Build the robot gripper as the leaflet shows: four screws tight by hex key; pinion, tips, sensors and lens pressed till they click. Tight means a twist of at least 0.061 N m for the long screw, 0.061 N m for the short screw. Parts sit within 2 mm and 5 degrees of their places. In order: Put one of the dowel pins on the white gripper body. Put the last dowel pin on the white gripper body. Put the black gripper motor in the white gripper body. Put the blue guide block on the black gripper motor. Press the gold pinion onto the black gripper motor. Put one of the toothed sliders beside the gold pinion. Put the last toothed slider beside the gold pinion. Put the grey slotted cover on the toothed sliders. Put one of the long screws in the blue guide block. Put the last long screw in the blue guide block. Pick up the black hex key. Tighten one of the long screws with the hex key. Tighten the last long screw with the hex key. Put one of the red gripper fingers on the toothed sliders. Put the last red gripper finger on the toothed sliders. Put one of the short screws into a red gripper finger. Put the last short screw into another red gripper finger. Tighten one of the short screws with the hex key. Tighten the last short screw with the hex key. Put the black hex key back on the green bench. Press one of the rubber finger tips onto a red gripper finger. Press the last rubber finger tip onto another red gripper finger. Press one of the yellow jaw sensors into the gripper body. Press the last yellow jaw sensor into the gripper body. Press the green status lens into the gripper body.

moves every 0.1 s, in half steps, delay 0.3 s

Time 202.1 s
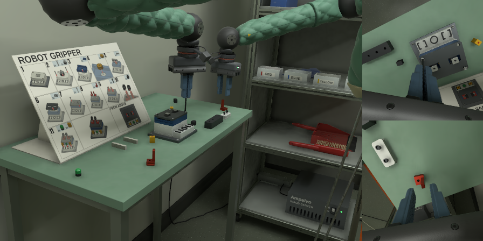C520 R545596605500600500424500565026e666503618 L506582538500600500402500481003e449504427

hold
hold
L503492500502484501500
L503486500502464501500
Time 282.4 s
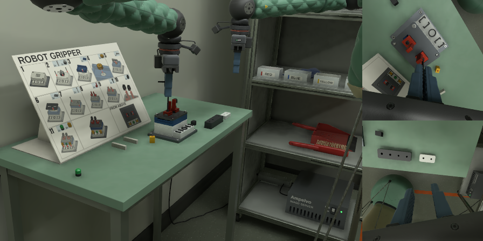C520 R550567575500600500517500599030e668495619 L491579527500600500484500401003e447497412

L504498501500608500500
L504496501500606500500
L503496500500604500500e500488517
L503498500500594500500
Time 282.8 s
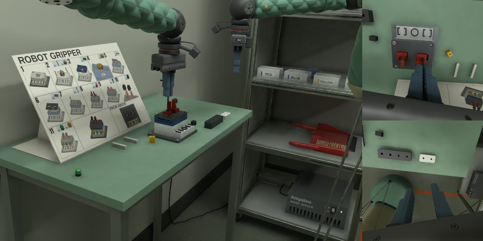C520 R550567575500600500517500599030e668495619 L491579527500600500424500436003e447494413

L503496500500578500500
L504496498500544500500
hold
hold
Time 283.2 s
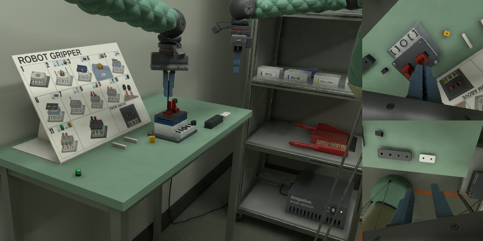C520 R550567575500600500517500599030e668495619 L491579528500600500400500500003e447492414

L503490500500484500500
L503486500500464500500
L502486501500434500500
L501490498500408500500e502508511
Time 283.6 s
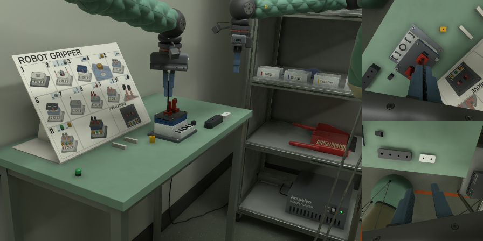C520 R550567575500600500517500599030e668495619 L492579527500600500400500501003e447492413

L501492498500396500500e502508511
L502492501500392500500e501512508
L503496500499392502500e501516508
L502496497499394502500
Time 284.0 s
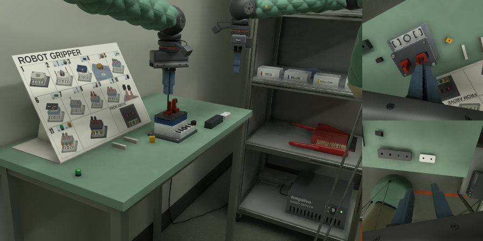C520 R550567575500600500517500599030e668495619 L491577527500600500418500443003e447493412

L504496498500392500500e501512506
L503496500502394501500
L503496500502394501500
L504496498500392500500
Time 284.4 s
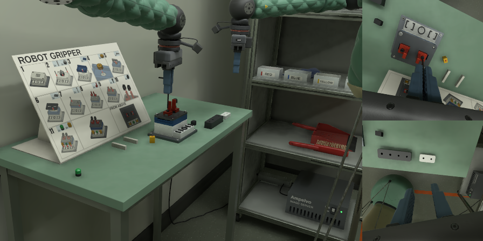C520 R550567575500600500517500599030e668495619 L491576527500600500495500400003e447495412

L502496497500394500500e503516510
L503494500500392500500
L503496500500394500500e502510511
L503496500500390500500
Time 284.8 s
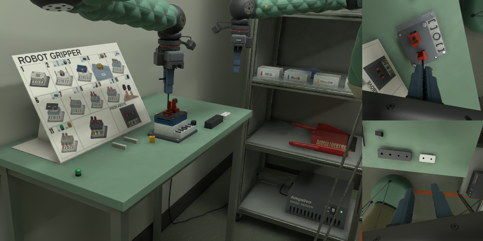C520 R550567575500600500517500599030e668495619 L491576527500600500562500421003e447498411

L503494500500392500500
L506496499500392500500
L506496499500392500500e503516510
L504496501500390500500
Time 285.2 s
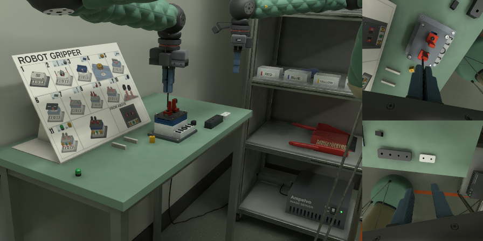C520 R550567575500600500517500599030e668495619 L491576527500600500599500489003e448500410

L503496500500392500500
L503498500500398500500e503516510
L503496500502422501500
L504494501502450501500
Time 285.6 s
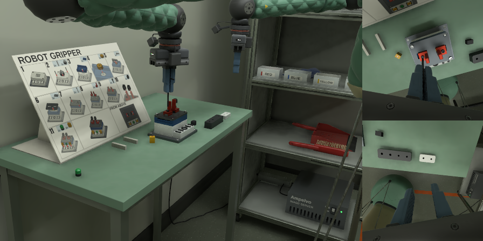C520 R550567575500600500517500599030e668495619 L492576527500600500570500572003e448503410

L503496500500476500500
hold
hold
hold
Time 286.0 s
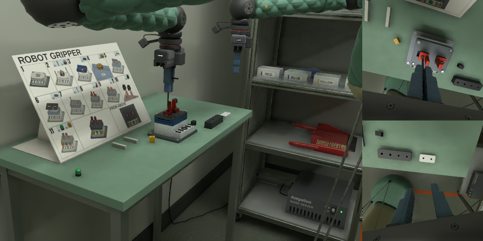C520 R550567575500600500517500599030e668495619 L492575527500600500543500590003e448505409

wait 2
L504504498
L504512498
L503514500
L503510500
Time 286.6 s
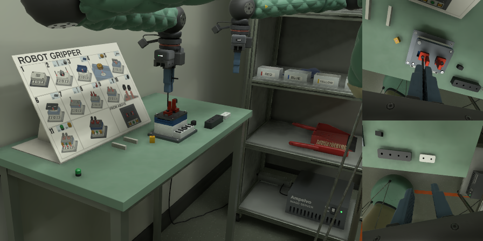C520 R550567575500600500517500599030e668495619 L492576527500600500543500590003e448505409

L503506500
L503502500
L503500500
hold
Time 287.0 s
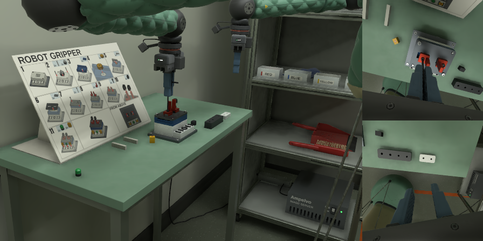C520 R550567575500600500517500599030e668495619 L492579527500600500543500590003e449506409

hold
L503498500500544500500e499494514
L503498500500590500500
L503498500499606502500
L501498498499606502500e498488516
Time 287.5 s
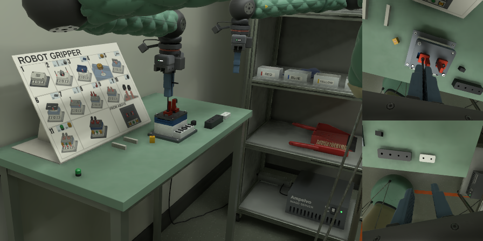C520 R550567575500600500517500599030e668495619 L492579527500600500554500584003e449505410

L501498498500608500500
L501498498500608500500
L503498500500608500500e498488516
L503498500499608502500
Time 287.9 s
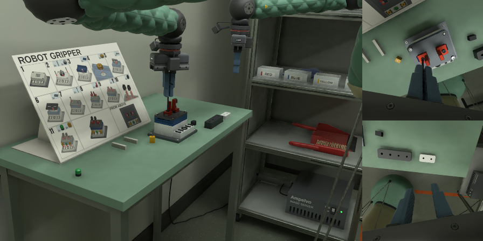C520 R550567575500600500517500599030e668495619 L491579527500600500600500509003e448502410

L503498500499606502500
L503498500500608500500
L503498500498608499500e500492517
L503498500500608500500
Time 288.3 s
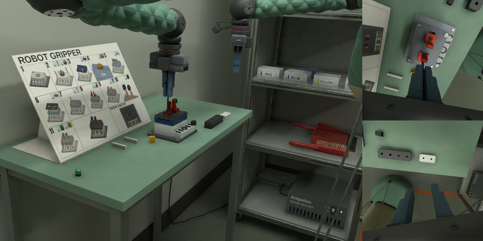C520 R550567575500600500517500599030e668495619 L491579527499600500575501434003e448499411

L503498500500606500500e498486516
L503496500500608500500
L502496501499606502500
L503496500500606500500
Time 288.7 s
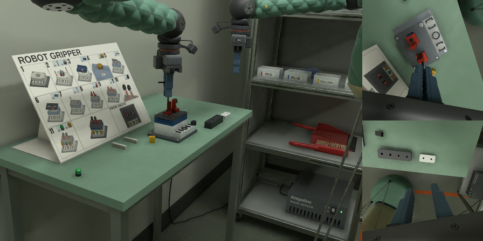C520 R550567575500600500517500599030e668495619 L491579527500600500513500401003e447496412

L503496500500606500500e500488517
L504496501500608500500
L504496501500606500500
L504496501500604500500
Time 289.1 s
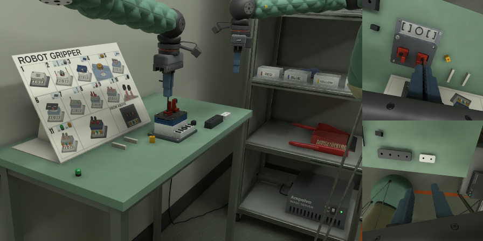C520 R550567575500600500517500599030e668495619 L491579527500600500438500422003e447494413

L503496500500598500500e499490514
L504496498500580500500
L504496498500544500500
hold
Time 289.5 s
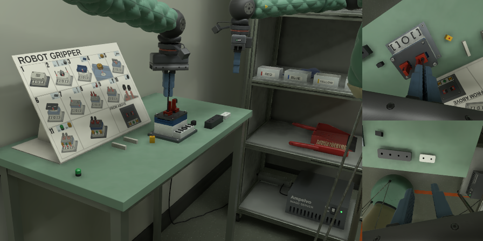C520 R550567575500600500517500599030e668495619 L491579528500600500401500487003e447491414

hold
L503492500500484500500
L503486500500464500500
L503484500500434500500
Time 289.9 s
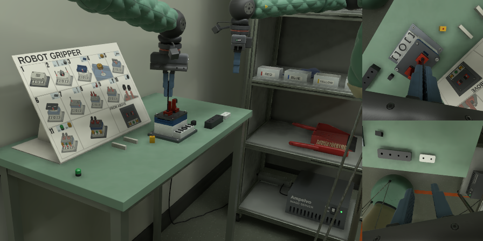C520 R550567575500600500517500599030e668495619 L492579528500600500400500507003e447491414

L501486498500406500500e501506508
L501492498500394500500e501510508
L501494498500392500500e501510508
L503496500499396502500
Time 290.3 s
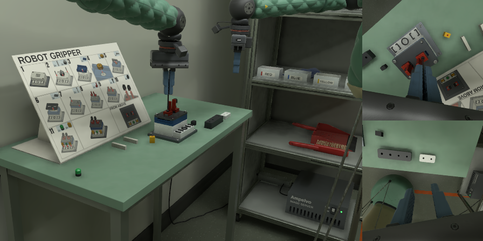C520 R550567575500600500517500599030e668495619 L491577527500600500413500451003e447491413

L502494501499392502500
L503496500500392500500
L502496497502392501500e502514507
L502496497502392501500
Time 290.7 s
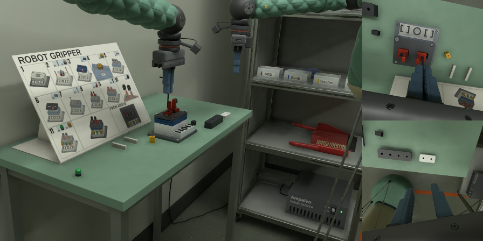C520 R550567575500600500517500599030e668495619 L491576528500600499464499407003e447494413

L504494498500392500500
L504496498500392500500e503516512
L503496500500392500500
L503494500500392500500e502510511
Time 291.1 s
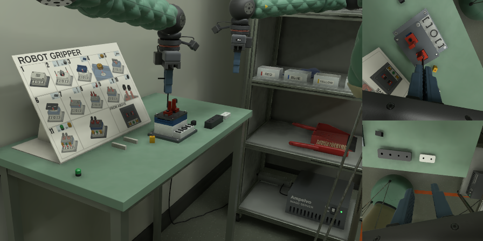C520 R550567575500600500517500599030e668495619 L491576527500600500552500415003e447496411

L503494500500392500500
L506496499500392500500
L506496499500420500500
L503496500500458500500
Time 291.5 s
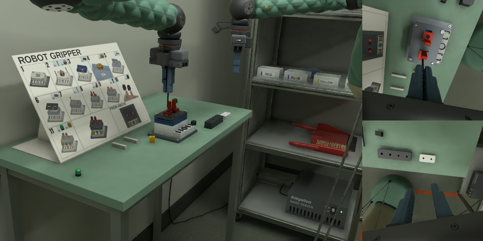C520 R550567575500600500517500599030e668495619 L491576527500600500595500469003e447498411

hold
L503498500500498500500
hold
hold
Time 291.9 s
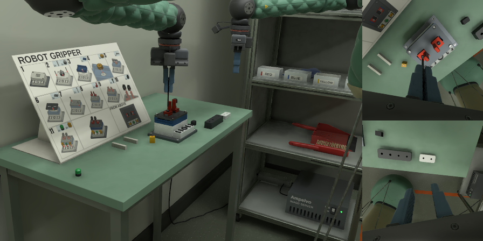C520 R550567575500600500517500599030e668495619 L491575527500600500600500507003e448500410

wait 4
L503504500
L503512500
L503514500
L503510500
L503506500e501500516
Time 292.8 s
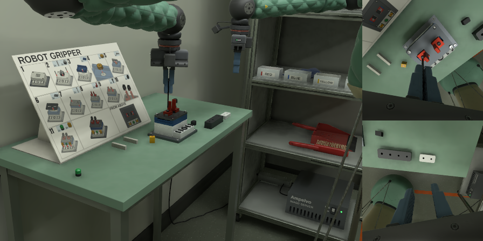C520 R550567575500600500517500599030e668495619 L491577527500600500600500507003e448501410

hold
L503500500
hold
hold
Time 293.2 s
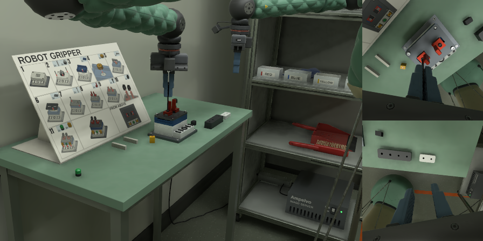C520 R550567575500600500517500599030e668495619 L491579527500600500600500507003e448501411

L503498500500544500500
L503498500499590502500
L503498500499608502500e498490516
L503498500500608500500
L501498498500596500500
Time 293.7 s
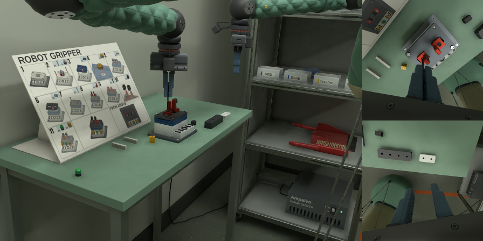C520 R550567575500600500517500599030e668495619 L491579527500600500597500475004e448500411

L501498498500580500500
L503498500500552500500e499494514
L503498500499524502500
hold
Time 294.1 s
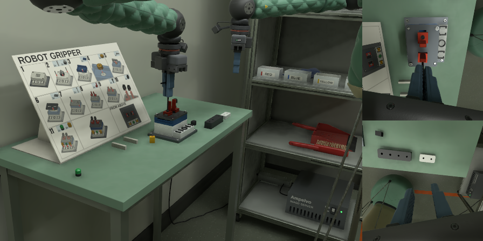C520 R550567575500600500517500599030e668495619 L491579527500600500562500422004e447498411

hold
L503496500500476500500
L503496500500454500500
L503494500500466500500
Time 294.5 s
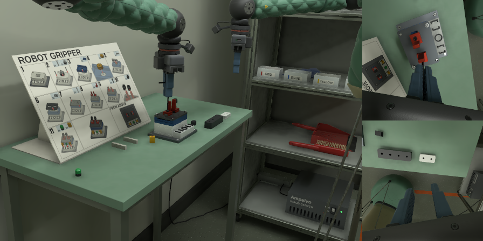C520 R550567575500600500517500599030e668495619 L491579527500600500548500412004e447497412

L503492500
L503486500
L503478500500496500500
L503470500500476500500
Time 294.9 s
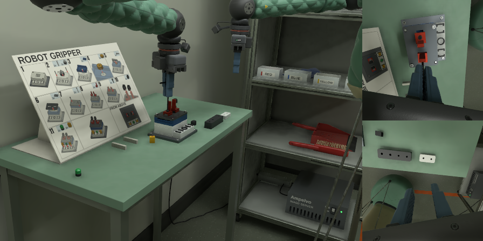C520 R550567575500600500517500599030e668495619 L491579527500600500566500425004e447498411

L503466500499450502500
L503464502499428502500e499494512
L505466504500416500500e499494512
L508466506500410500500e499498512
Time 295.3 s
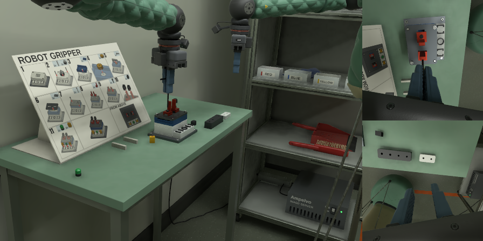C520 R550567575500600500517500599030e668495619 L491574527500600500576500435004e447497411

L510468507500406500500e501504518
L510472510500406500500e502508521
L510478513500404500500e500506523
L512482517502406501500
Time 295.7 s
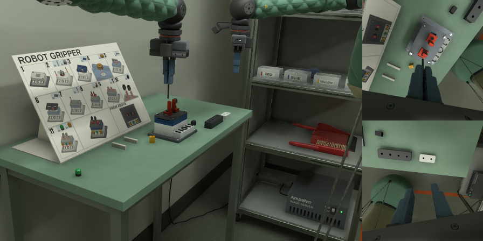C520 R550567575500600500517500599030e668495619 L492566529500600500600500501004e447495412

L516486519502406501500
L517496520500406500500
L516502522500406500500e504516538
L513510520500404500500e505520534
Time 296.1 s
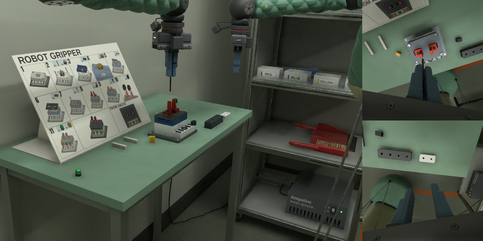C520 R550567575500600500517500599030e668495619 L494563532500600500580500560004e447497415

L512516517502404501500e506524529
L512522511502410501500e506526525
L508524509502414501500e506526519
L505526504500426500500
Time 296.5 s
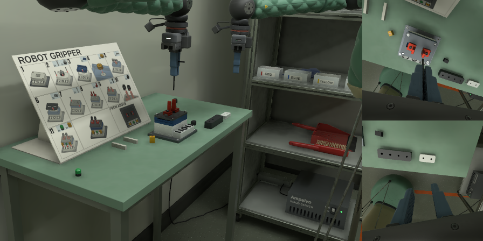C520 R550567575500600500517500599030e668495619 L496565536500600500521500598004e448500420

L504524501500444500500
L503520502502462501500
L504518501502478501500
L503510500500490500500
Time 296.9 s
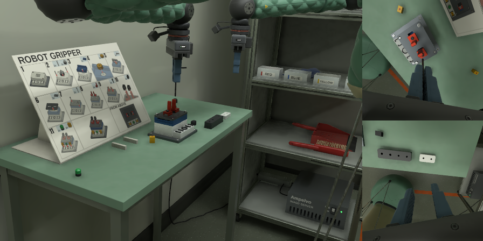C520 R550567575500600500517500599030e668495619 L497572538500600500458500591004e449505422

hold
hold
hold
hold
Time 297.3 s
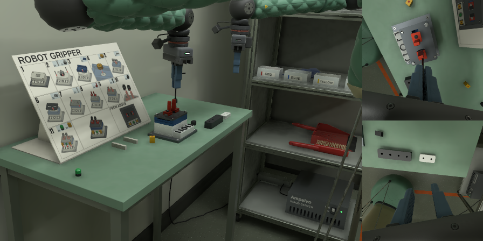C520 R550567575500600500517500599030e668495619 L497575538500600500449500586004e449507422

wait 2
L506506499
L506514499
L504514498
L503508500
L503506500
